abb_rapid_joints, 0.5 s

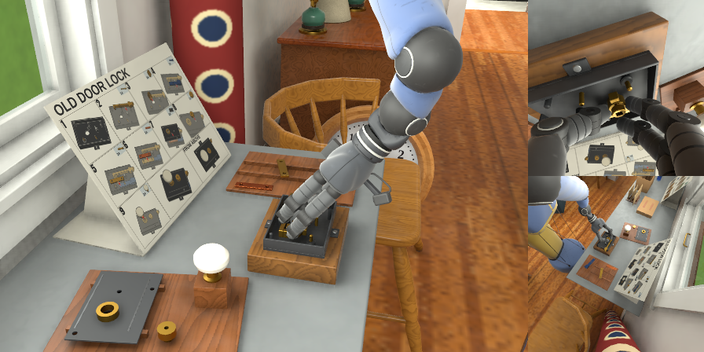R joints 117 15 -126 133 -74 -30 151, 673 -83 68, 60 -11 -80, 50 83 26, 12, tips 0 -18 176, 15 21 179, -15 12 175. Torso joints 580. Base. Camera 760 706 580, -4 -88 -47, -100 4 0
MoveAbsJ [116.8,15.3,-125.5,133.0,-74.0,-29.9,151.3], vmax, fine, tool0;
g_MoveTo 11.7;
Set_thumb [0.0,-18.0,176.1];
Set_index [15.2,20.6,178.6];
Set_middle [-15.2,11.7,175.2];
Set_torso [579.5];
Set_base [0.0,0.0,0.0];

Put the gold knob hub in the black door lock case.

MoveAbsJ [116.6,15.3,-125.6,132.9,-73.9,-30.3,151.4], vmax, fine, tool0;
g_MoveTo 0.2;
Set_thumb [0.0,-11.4,173.0];
Set_index [15.2,9.0,174.6];
Set_middle [-15.2,11.5,175.1];
